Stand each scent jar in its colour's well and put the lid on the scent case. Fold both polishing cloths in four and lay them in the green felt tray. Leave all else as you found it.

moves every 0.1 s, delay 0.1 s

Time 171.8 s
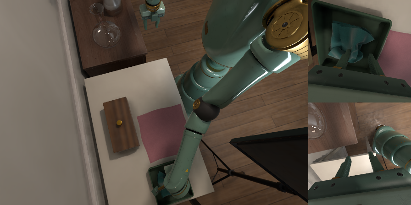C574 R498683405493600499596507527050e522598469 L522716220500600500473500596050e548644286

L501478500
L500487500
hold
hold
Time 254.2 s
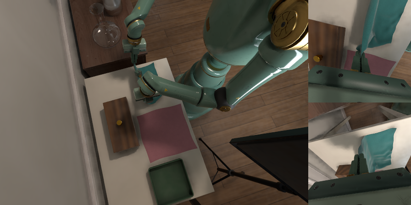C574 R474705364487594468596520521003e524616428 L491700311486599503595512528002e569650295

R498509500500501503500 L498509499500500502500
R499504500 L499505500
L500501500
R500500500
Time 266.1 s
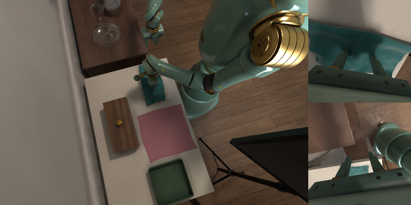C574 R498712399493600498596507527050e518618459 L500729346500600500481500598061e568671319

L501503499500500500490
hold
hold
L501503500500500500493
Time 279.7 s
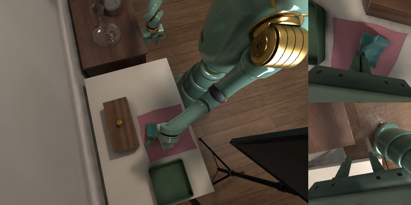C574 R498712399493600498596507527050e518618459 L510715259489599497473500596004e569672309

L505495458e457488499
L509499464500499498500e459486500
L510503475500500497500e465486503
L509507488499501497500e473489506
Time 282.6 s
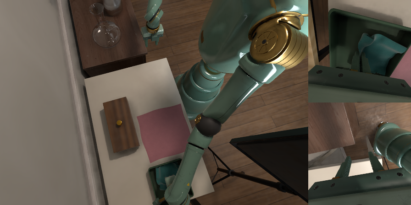C574 R498712399493600498596507527050e518618459 L524725207500600500473500596004e553652270

L501500495
hold
hold
hold
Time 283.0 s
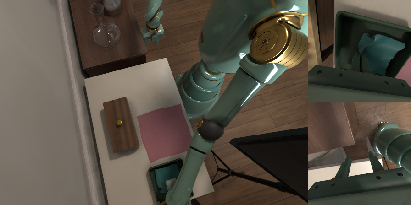C574 R498712399493600498596507527050e518618459 L524725205500600500473500596004e554651268

L501501500500500500515
L501501499500500500514
L501500497
L501500495500499500504
L502500494
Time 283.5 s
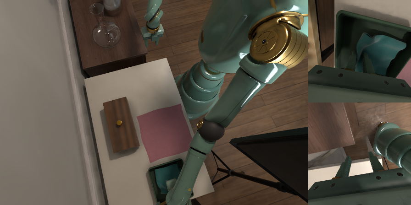C574 R498712399493600498596507527050e518618459 L525726204500600500473500596018e554650266

L502499493
L502499492
L502499492
L502498493
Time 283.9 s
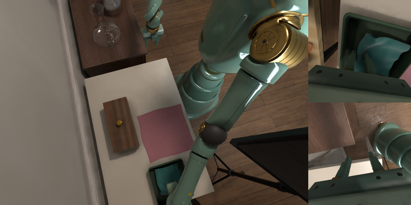C574 R498712399493600498596507527050e518618459 L526726201500600500472500596022e554646262

L503497494500500500505
L502498497
hold
L500500500500500501497
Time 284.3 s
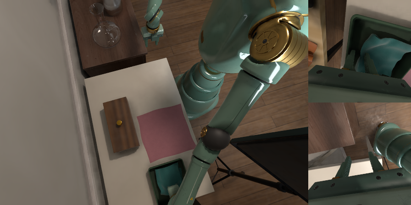C574 R498712399493600498596507527050e518618459 L526725199501600500472500596027e555644260

hold
hold
hold
hold
L500493499
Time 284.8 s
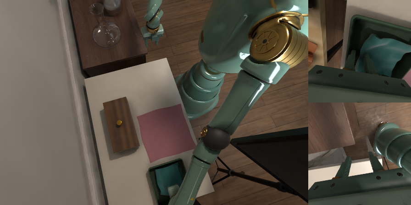C574 R498712399493600498596507527050e518618459 L526725198500600500472500596024e555644260

L501487498500501500503
L501480499
L500476501500500500512
L500475506
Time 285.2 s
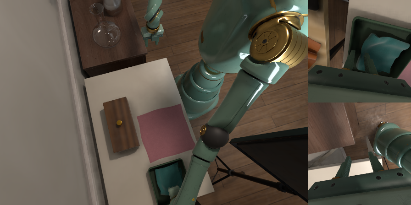C574 R498712399493600498596507527050e518618459 L526719198500600500473500596038e554647264

L499476511500500499514
L499478515
L498482518501500500511
L498486519
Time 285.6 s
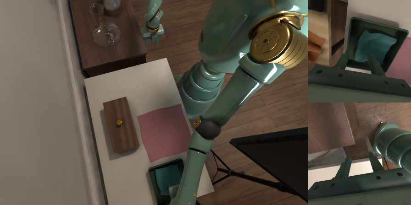C574 R498712399493600498596507527050e518618459 L526709203500600499473501596063e549652273

L498490518501500499506
L498493515
L498495511
L499497506500500500500
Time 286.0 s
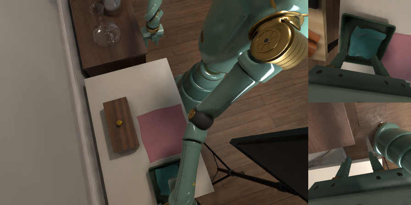C574 R498712399493600498596507527050e518618459 L525705210500600500473500596070e546654279

hold
hold
L501500500
L500500501500500500504
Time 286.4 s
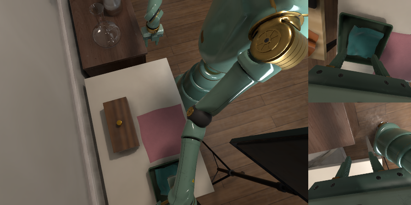C574 R498712399493600498596507527050e518618459 L525704211500600500473500596070e545654280

L499500508500504500500
L498500518500509500506
L496501527500513500500
L494501533500516500507
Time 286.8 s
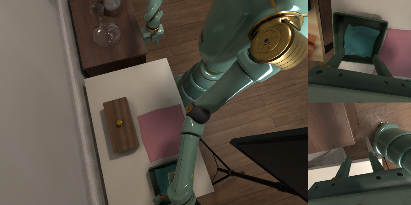C574 R498712399493600498596507527050e518618459 L524705218500600500485500599080e545657287

L494501535500517500500
L495502536500517500506
L495502536501518500500
L495502536501518499507
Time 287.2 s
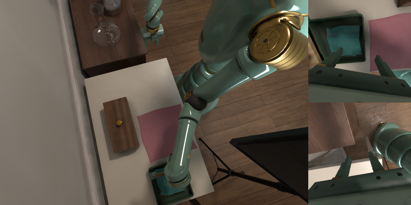C574 R498712399493600498596507527050e518618459 L521705233500600500511500599093e546662301

L494502536500517499500
L495502533500516500500
L497501520501510500500e513507510
Le517508494
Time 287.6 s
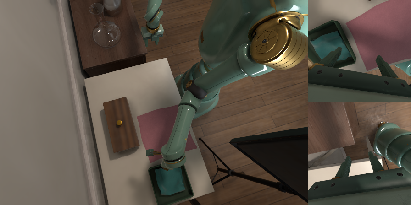C574 R498712399493600498596507527050e518618459 L519706247500600499533501594100e550665310

L500500500e518508488
L499501505500503500504e517507493
L497502519500510501500e515506507
L496503530501516501500e513505517
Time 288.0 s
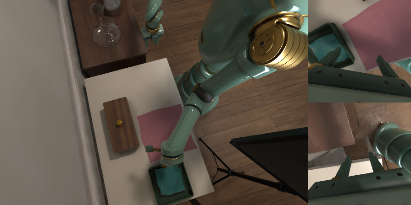C574 R498712399493600498596507527050e518618459 L518706250500600499539500592104e557668309

L495504532501518500500
L496505530500518500500
L496506529500517500500
L496506529500517500500
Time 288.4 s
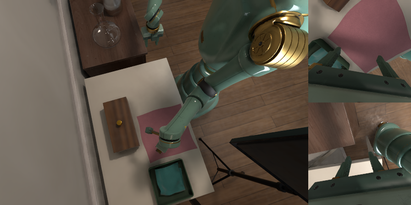C574 R498712399493600498596507527050e518618459 L516709264500600499563500578104e563670316

L496506529501518500500
L496506529501518500500e518504505
L496505529500517500500e521505498
L496506529500517500500e521504495
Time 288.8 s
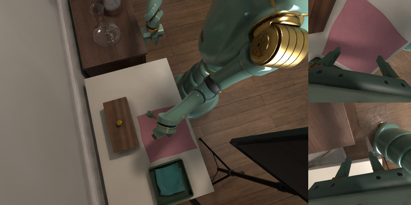C574 R498712399493600498596507527050e518618459 L514711277500600499581500558104e571672319

L496506529501517500500e517502497
L496509529501517500500e514501500
L496514529501514500500
L496519528500511500500
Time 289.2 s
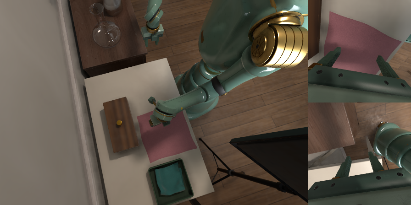C574 R498712399493600498596507527050e518618459 L512716290501600500593500537104e577673318

L496521525500508501500
L496520521501505501500
L497517516501504500500
L498511510
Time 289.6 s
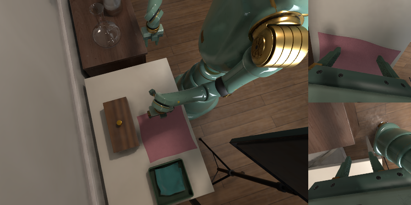C574 R498712399493600498596507527050e518618459 L511724299501600500596500528104e581673317

L500504505
hold
L500500500
hold
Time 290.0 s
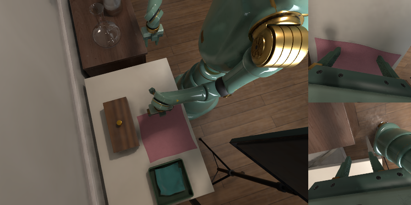C574 R498712399493600498596507527050e518618459 L511726300500600500596500527104e581673317

hold
L500503500
L500507500
L501509500
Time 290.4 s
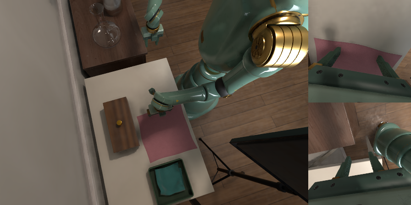C574 R498712399493600498596507527050e518618459 L510727300500600500596500528104e581673316

L501507500
L500505500
L500503500
L500502500
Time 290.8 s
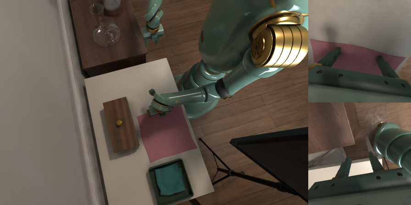C574 R498712399493600498596507527050e518618459 L511729300500600500596500527104e581673315

hold
hold
L500502504
L498502508
L497502513
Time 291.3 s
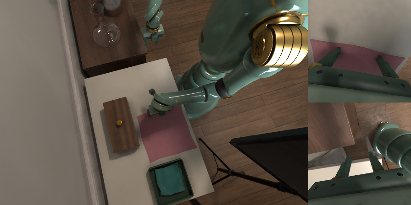C574 R498712399493600498596507527050e518618459 L510729302500600500596500527104e581673315

L496502516
R500499500 L496502518
L495502518
L495502517e498500502
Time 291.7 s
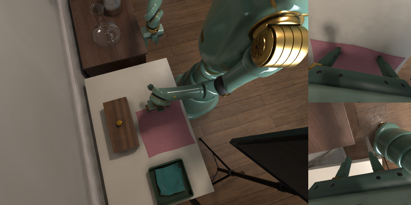C574 R498712399493600498596507527050e518618459 L508729308500600500596500528104e580673319

L496502517e499501496
L497502516e499500498
L497502514
L497502512
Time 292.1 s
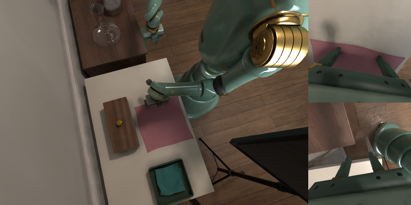C574 R498711399493600498596507527050e518617459 L506729315500600500596500528104e578673319

L498502509
hold
hold
hold
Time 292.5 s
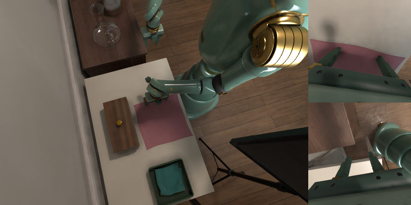C574 R498712399493600498596507527050e518618459 L506729317500600500596500527104e578673320

R500500502 L499502507
R499500503 L497501513e498500498
R498500505 L495502519e496500496
R497500506 L494502522e494500501
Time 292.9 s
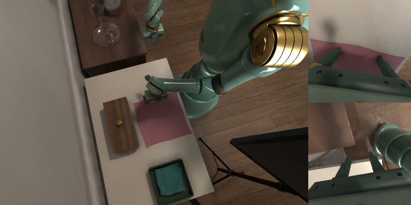C574 R498712400493600498596507527050e518617460 L504729322500600500596500527104e577673319

R497500507 L494502524e493499502
R497499507 L494502525e492499500
R498499507 L494502525e491499502
R498500507 L494502525e491499502
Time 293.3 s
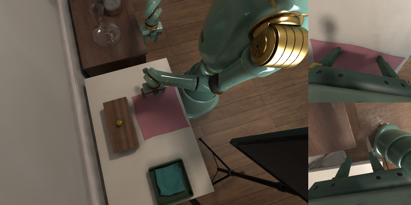C574 R496711403493600498596507527050e519617462 L502729332500600500596500527104e573672321

R497500507 L494502525e489498500
R497500506 L494502525
R497500506 L494502525
R497500507 L494502525e489497505
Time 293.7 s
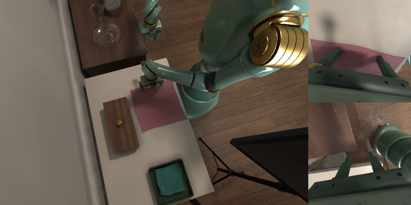C574 R495712406493600498596507527050e519616464 L499729342500600500596500527104e568671323

R497500507 L493502525e486497501
R498500507 L494502525e487496504
R498499507 L494502525e487495505
R497499507 L494502525e485495503
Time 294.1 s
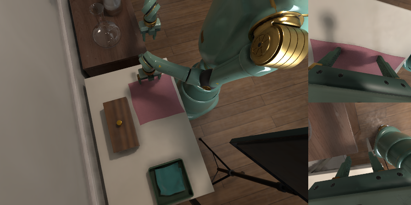C574 R494712409493600498596507527050e520616466 L496729352500600500596500527104e562669325

R497500506 L495502522e487495505
R498500505 L495502519e490496507
R499500504 L496502516e491496505
R499500503 L498502511e493497502
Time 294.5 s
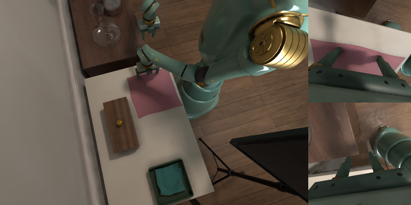C574 R493712411493600498596507527050e521616467 L494729361500600500596500527104e557668327

L499502507e496498500
hold
hold
hold
R499500493 L501494499
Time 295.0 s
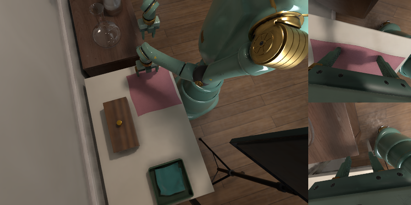C574 R493712412493600498596507527050e521615467 L493729362500600500596500527104e556667327

R499501484501500499500 L502486496500500500492
R499502476 L504484487500500500493
R499503471501500499500 L507487477500500500490
R499504469 L510492471
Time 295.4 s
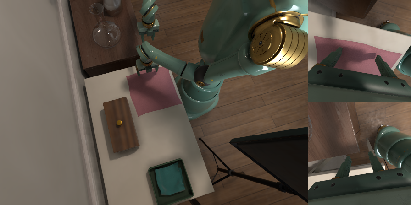C574 R492712404495600499596506527050e518618459 L494724358500600500596500527097e561669326

R499505468500500499500 L511496467499500500489
R499505469500500498500 L511498465
R500505469 L511498465500500500490
R500506469501499499500 L511498466
